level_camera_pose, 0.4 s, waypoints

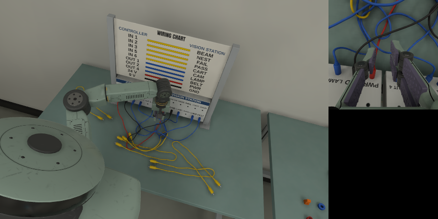R 83 953 784, 2 99 17, -100 1 8, 24. Base. Camera 1041, 9 75 66, 99 -12 0
R521738446502599517400501508024 B500500500

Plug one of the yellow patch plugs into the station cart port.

R487744427496599512404500471024
